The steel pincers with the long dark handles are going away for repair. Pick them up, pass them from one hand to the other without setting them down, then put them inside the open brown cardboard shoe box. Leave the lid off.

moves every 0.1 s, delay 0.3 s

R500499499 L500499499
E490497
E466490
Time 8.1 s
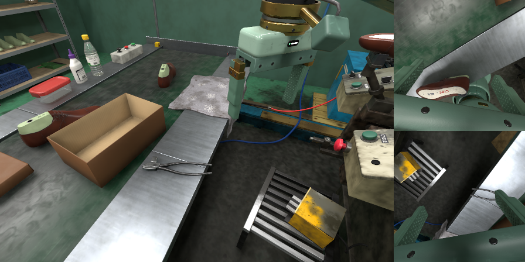C540 R532549319500600500408500461110e600517308 L422547280500600500592500539110e382509222 E477541

E433479
E401469
E379463
E372461
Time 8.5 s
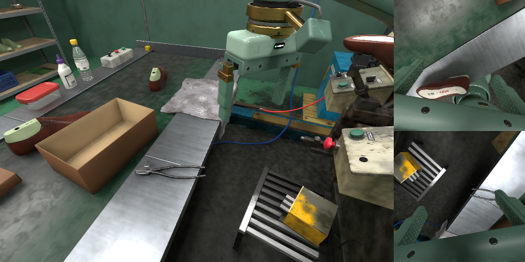C539 R525550321500600500411500454110e593518315 L418548273500600500589500546110e383510212 E472539

E382464
E407472
E444483
hold
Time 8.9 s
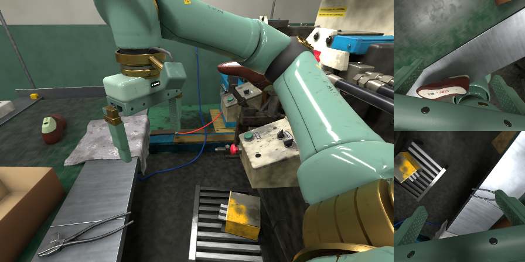C530 R476553319500600500445500416110e539521347 L406551225500600500555500583110e405513155 E443530

hold
hold
hold
hold
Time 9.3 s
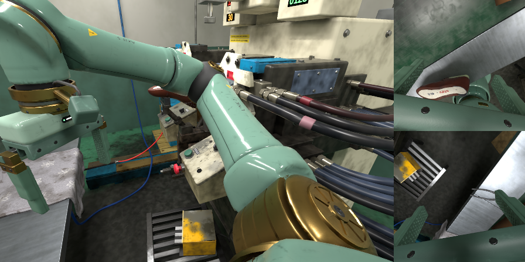C526 R454555309500600500468500405110e507523352 L410553201500600500533500595110e426515133 E429526

hold
E501500
E515502
E541507
E574512
E606518
E630522
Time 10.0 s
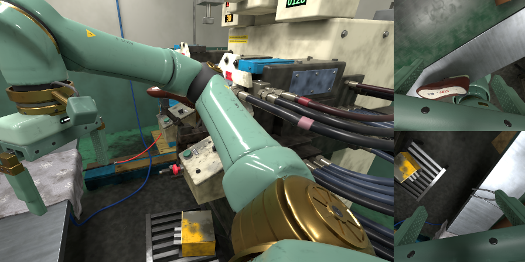C526 R454555309500600500467500406110e509523352 L409553201500600500533500594110e425515133 E429526

E645524
E647524
E637522
E617519
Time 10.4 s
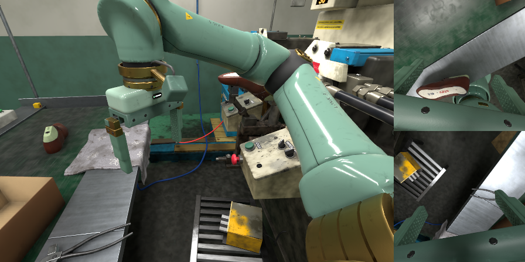C529 R490554322500600500433500426110e557522340 L407552239500600500567500574110e396514170 E452530

E587515
E552509
hold
hold
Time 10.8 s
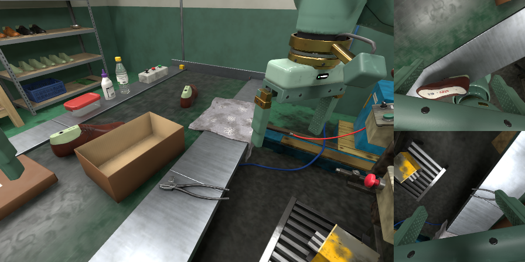C535 R547551312500600500403500477110e612519289 L432549292500600500597500523110e383511242 E487535

hold
hold
hold
hold
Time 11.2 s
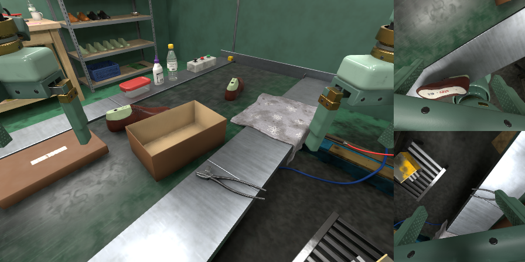C537 R562550303500600500400500495110e622519269 L445549304500600500600500505110e388510263 E497537

R500501500 L500501500
R500506501e501504501 L500506501e500500499
R500514501e501511503 L500514501e500503499
R500522501499500500500e502519505 L500522501499500500500e499510500
R500526501e503524506 L500526501e498515502
R500524500e503524506 L500524500e497517502
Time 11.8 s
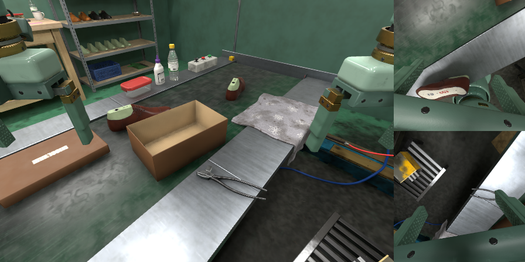C537 R562551303500600500400500495110e622519269 L445549304500600500600500505110e388510263 E497537

R500520498e503523506 L500520499e497517502
R500518498e503523506 L500517498e497516502
R501514498e502520506 L500513498e498513500
R500504497501500500500 L500504497501500500500
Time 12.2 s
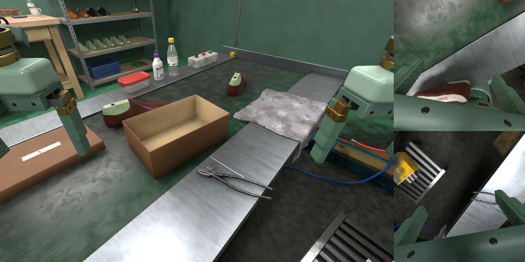C537 R562552298500600499400500495110e624519265 L445551299500600499600500505110e387506258 E497537

R500499497 L500499497
hold
hold
hold
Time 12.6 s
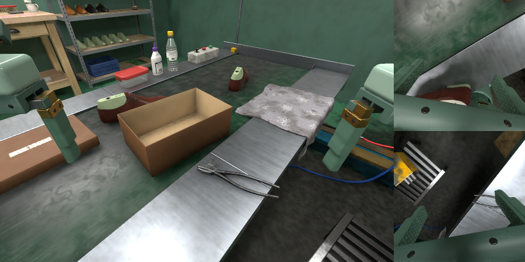C537 R563549292500600500400500495110e625518262 L446547293500600500600500505110e387503253 E497537

R497501502500502500500
R494501504500503500500
R491503507500505500500
R489505509500507500497
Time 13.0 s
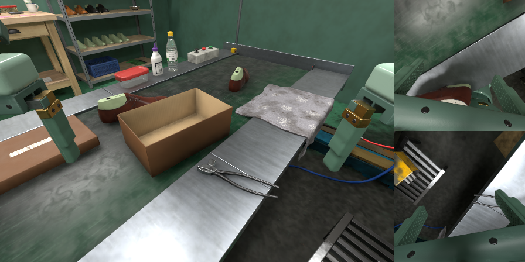C537 R563550292500600500400500495110e625518262 L446548293500600500600500505110e387503253 E497537

R486505512500509500507
R484506515500511500507
R481508517501512500500
R479509519501514500500
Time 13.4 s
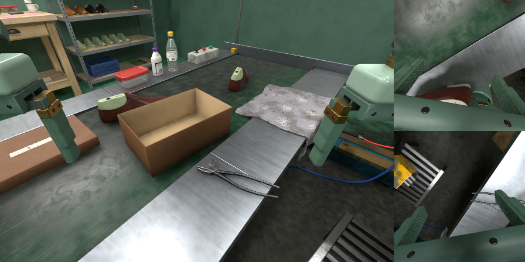C537 R559551295500600500400500503109e622518267 L446548293500600500600500505110e387503253 E497537

R478510520501516501500
R477510520501516501495
R477511520500517500500
R478512519500517500500
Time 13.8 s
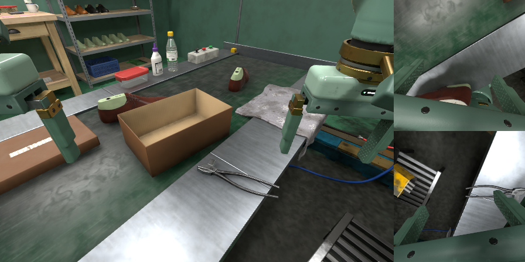C537 R551554303501600500402501521106e615518275 L446548293500600500600500505110e387503253 E497537

R479512518501517501500
R480511517501517501496
R480511516501517500500
R481511517501517500500
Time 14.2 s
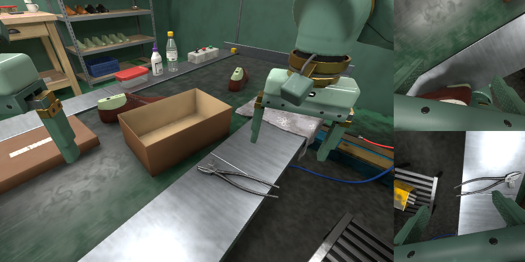C537 R541560312500600499411501546101e605521283 L446548293500600500600500505110e387503253 E497537

R482511516501517500500
R483511515501517500496
R484510514500517501500e482512510
R485510513500517501500
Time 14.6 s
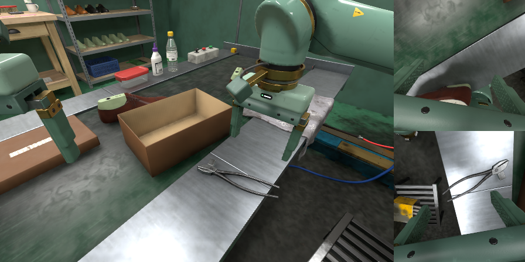C537 R532565320500600500426500567097e597524289 L446548293500600500600500505110e387503253 E497537

R486510513501517500500
R486509512501517500496
R488509511501517500500
R489510511501517500500
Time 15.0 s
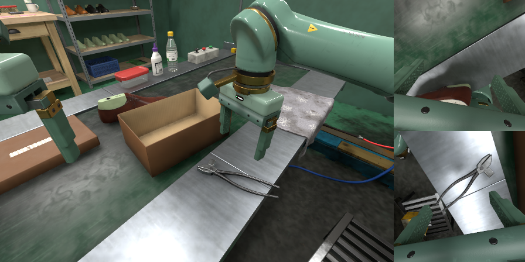C537 R525570327500600499446501584093e589529293 L446548293500600500600500505110e387503253 E497537

R489511510501517500500
R489510508500516500496
R490510508500516500500
R491510507501517500500
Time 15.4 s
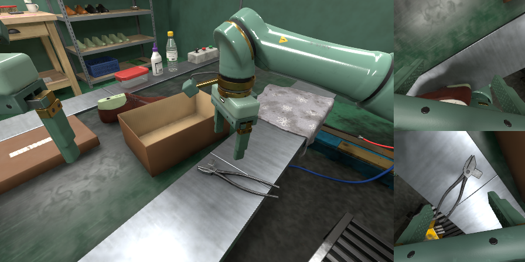C537 R520574332500600500470500595089e582532296 L446548293500600500600500505110e387503253 E497537

R493510506501517501500
R494510505501517501496
R494509505500516500500
R494508504500515500500e492511502
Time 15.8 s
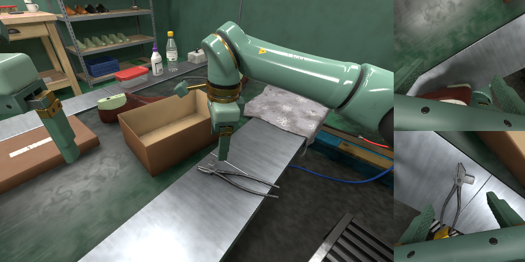C537 R516579336500600500495500600085e576535297 L446548293500600500600500505110e387503253 E497537

R496507502500513500500
R498506502501511500500
R498505501501509500500
R499504501500508500503
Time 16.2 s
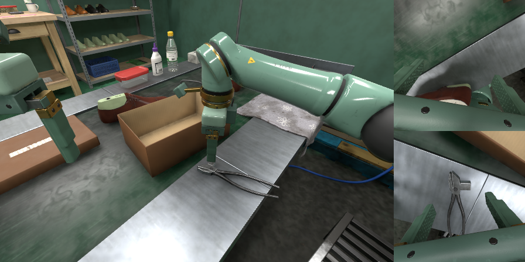C537 R513583339500600500520500598081e573539298 L446547293500600500600500505110e387503253 E497537

R499503501500506500500
R499502500500504500495
hold
hold
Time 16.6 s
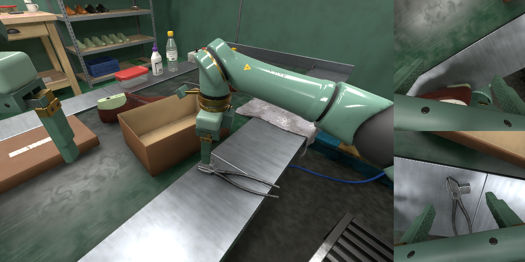C537 R512586339500600500534500594084e571542298 L446547293500600500600500505110e387503253 E497537

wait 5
R501499499
hold
hold
hold
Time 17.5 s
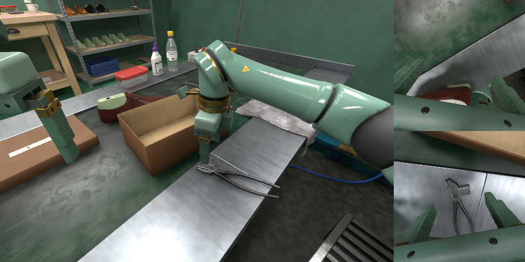C537 R512586340500600500537500593079e571542298 L446547293500600500600500505110e387503253 E497537

R500502499500500500503
R501505499500500500495
R501510499
R501513499500500500497
R500515499
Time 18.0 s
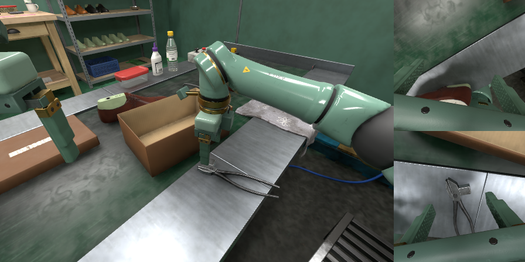C537 R512587339500600500537500593080e571543298 L446547293500600500600500505110e387503253 E497537

R500516499
R500515499
R501514499501501500495
R501514499
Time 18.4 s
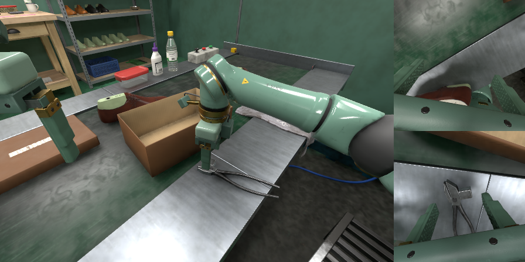C537 R512593339500600500537500593071e572546298 L446547293500600500600500505110e387503253 E497537

R500514498500500500500
R500511499
R501507500
R501503499
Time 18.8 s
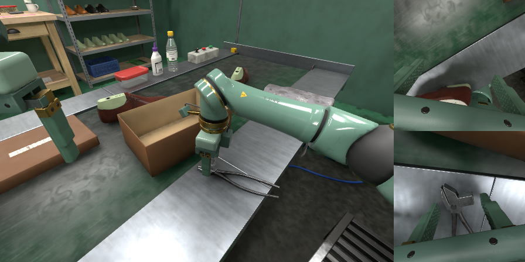C537 R513600339500600500538500592066e573550298 L446547293500600500600500505110e387503253 E497537

R500501499500500500503
hold
R500499500500500500483
hold
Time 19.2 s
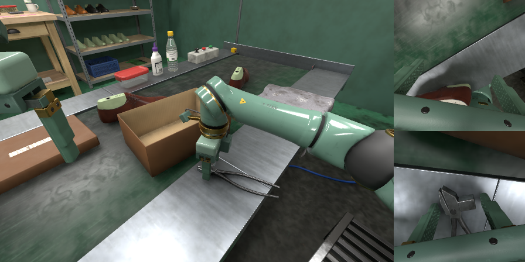C537 R513603339500600500538500592066e573552297 L446547293500600500600500505110e387503253 E497537

hold
R500499499
R500499499500500500490
hold
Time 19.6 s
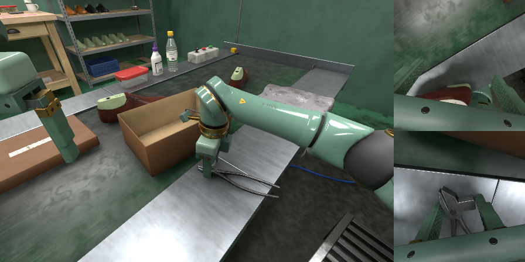C537 R513603339500600500538500592052e572552297 L446547293500600500600500505110e387503253 E497537

R500499499500500500490
R500499499500500500490
R500499499500500500490
hold
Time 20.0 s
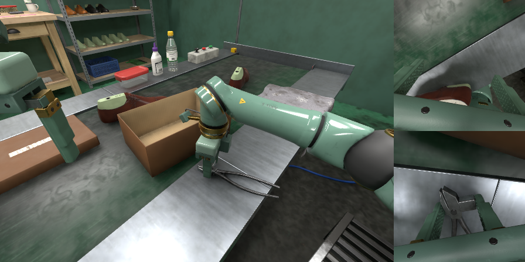C537 R513603339500600500538500592050e572552297 L446547293500600500600500505110e387503253 E497537

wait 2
R500497499 L503498500500500498500
R500494499 L506497501501501496495
R500489499 L511496502501501493500e497511506
R500486499 L514494503501501490495
R500484499 L516493505501501489500e497513507
R501482499 L518492505502501488496
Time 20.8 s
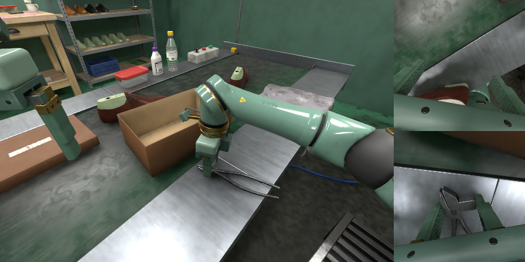C537 R513602339500600500538500593050e573552297 L448546293504600501600496504105e386503253 E497537

R501482498 L518493504502501488500
R501483499 L518492504502501488496
R500484498 L518492504502502488500
R500484498 L517492504502502487496
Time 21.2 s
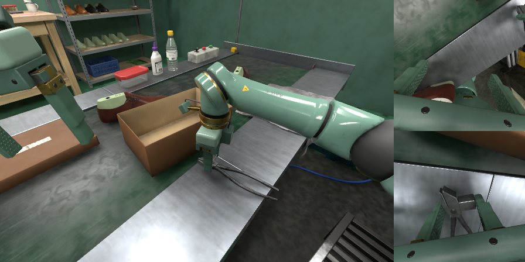C537 R513595338500600500538500592049e573548298 L455543296521598502598479502098e385508256 E497537

R500484498 L516492504501501487500
R500483498e499494499 L516491504501501488497
R501484497 L516492505502501489500
R501486496 L516493504502501489500
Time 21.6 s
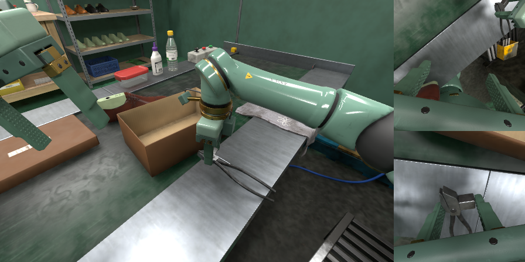C537 R513588338500600500538500592049e573544298 L463540298539592504592461499090e385512258 E497537

R501489497 L512494503501501491500
R501492498 L507495502501500494500
L504497500
L502498498500500499503
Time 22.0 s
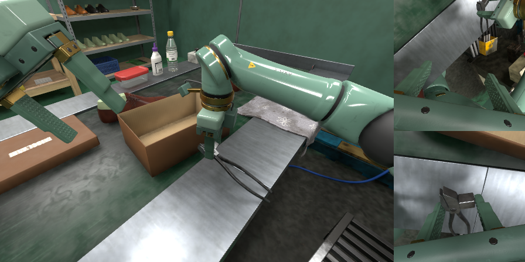C537 R513583337500600500538500593049e573541298 L469538300553584505585447497087e384515260 E497537

hold
L500500499500500500497
hold
hold
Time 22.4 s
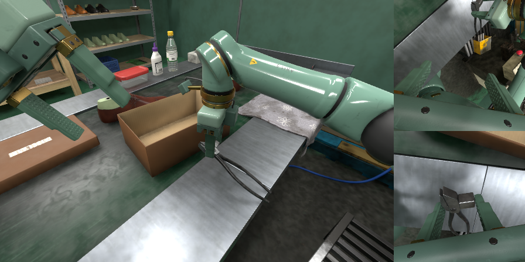C537 R514582337500600500538500592049e574540298 L471537301557582505582443497090e384517260 E497537

hold
hold
hold
L500498498
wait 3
R500496499501500502500 L500499499501501500500
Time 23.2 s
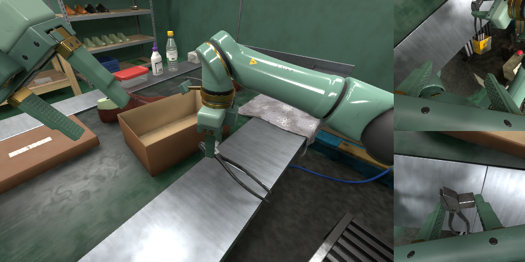C537 R514582337500600500538500592049e573540298 L471537300557582505582443497085e384517260 E497537

R500493499502500503500 L501499500
R500491499502500505500 L502500500501501499500
R499489499502500506500 L502500500502501498503
R500487499502500507500 L503499500502502498500
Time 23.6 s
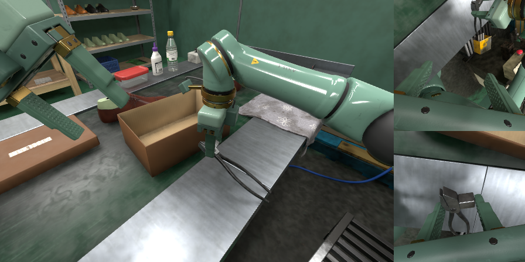C537 R514581337499600501538500592049e574540298 L471537300557582505582443496085e384517260 E497537

R500486497503499509500 L504499500503502498494
R500485497503499510500 L504500501503502498500
R500485497503500511500 L504500501503502497496
R500485497503500512500 L504499500504503496500
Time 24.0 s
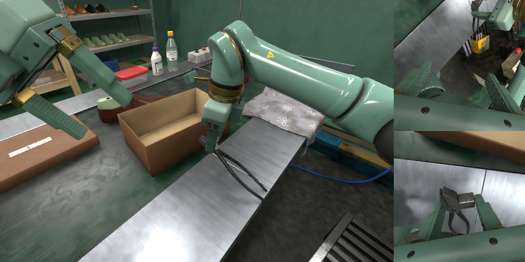C537 R513577337489599504538500593049e578541297 L472537301559581506581441493088e384518260 E497537

R500485497503499512500 L505499500504503497500
R499485497503499512500 L506499500504503497500
R499487496502499512500 L506500501505503496497
R498488495501498511500 L505500501505504496507
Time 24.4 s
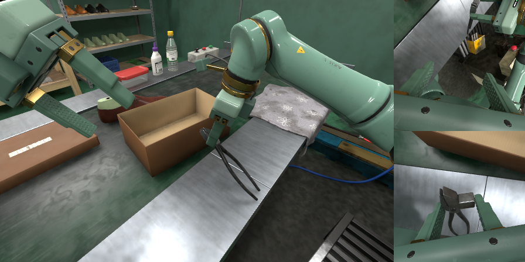C537 R513571336472596509537502593049e585545295 L474537302563577508578438486080e383520260 E497537

R498488495501498511500 L505500501504504496500
R498490495500498511500 L506500501504503496500
R499491495500498510500 L506500501505503496497
R498492495500498510500 L506500501505503496507
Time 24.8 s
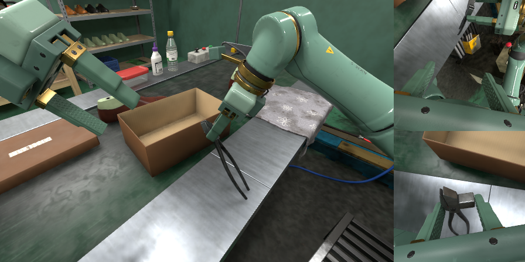C537 R513566334456589511534505594049e590550293 L476537302567573509573436478077e383522261 E497537

R497492494499497510500 L505500501504503496500
R498494494498497509500 L505500501504503497500
R499495494498497509500e501515496 L505499501505504497496
R499495494498496509500 L506500500504504496500
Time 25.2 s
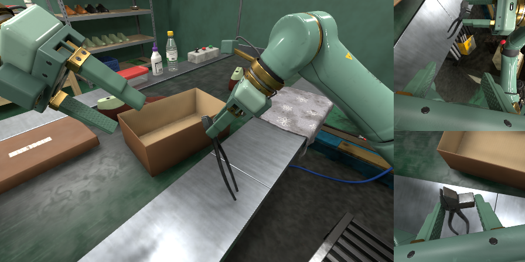C537 R512563332443581510530510595049e593555291 L479537303572569511568433470074e382525262 E497537

R497495493498496509500 L506500501504503496500
R497494493497496508500 L506500501505503496500
R497493493496496507500 L506499500505503496497
R497491493496495507500 L505500500504503496507
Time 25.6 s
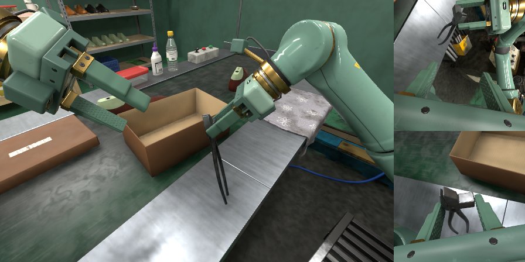C537 R511561330432573504523517596049e594561290 L481538304576564510563432463070e382528263 E497537

R497489493496495507500 L505500501504504496500
R497486493496495507500 L506500500505504496500
R497484492495494507500 L506499500505503496497
R497482492495494506500 L506500500504503496507
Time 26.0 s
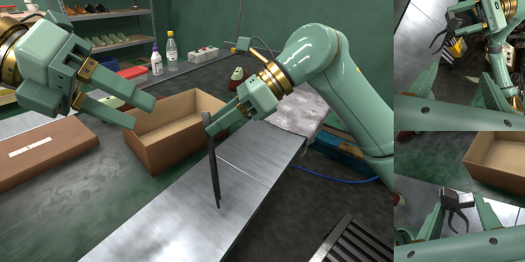C537 R509558327424565495514524596049e594565289 L484538305580559511557431455067e382531263 E497537

R497482492495494506500 L505500501504503497500
R497482492494493506500 L505500501504503497500
R497482492494493505500 L506499500505504496497
R496482491493493504500 L506499500505504496507
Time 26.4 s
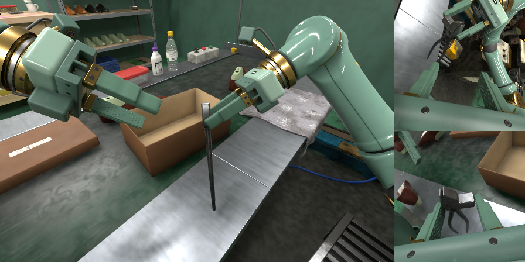C537 R508551325419557484503532595049e591564290 L486538306584553510550431448064e383534264 E497537

R495483491493493504500 L505499500504503496500
R496485491493492505500 L504500501504503496500
R496486491493491504500 L504500501504503496497
R496489491492492503500 L505500501504503497507
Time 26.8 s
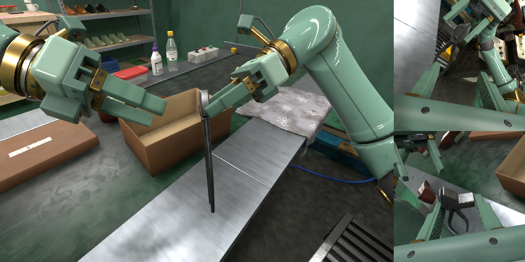C537 R506544321418549470491541591049e588562292 L489538306587548509543433440061e384537266 E497537

R496492491492492503500 L505499500504503497500
R497495492493492503500 L504499499503502497500
R497496493494493502500 L503500500502502498500
R498498494495494501500 L503499499502502499500
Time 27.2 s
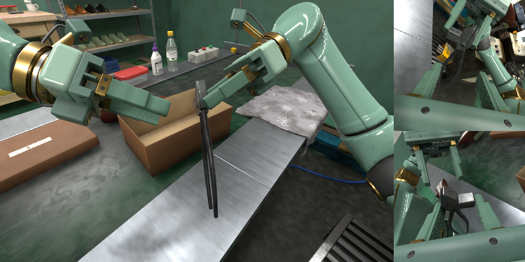C537 R504540317421540454477550584049e583559294 L491539307590543508537434434058e384541267 E497537

R499500495496495501500 L503499499502501499503
R499501496496497501500 L502499499502501498500
R499501496497498501500 L501499499501501499495
hold
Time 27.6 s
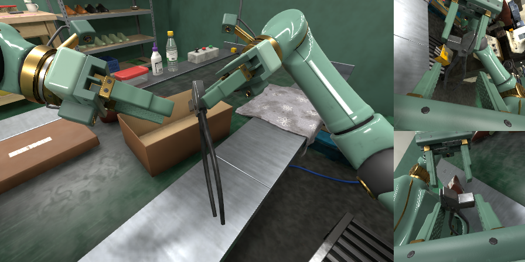C537 R503539315425534443467556576049e580558295 L492539307591540506533435431061e385543268 E497537

R500499498499499500500
R500498499
hold
hold
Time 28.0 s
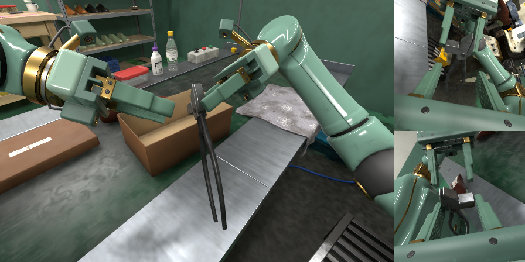C537 R503540314426532440465558574049e579559295 L493539307592539506532436430056e385544268 E497537

hold
L502500499501500499503
L505501499501500499497
L508502499
L511503498
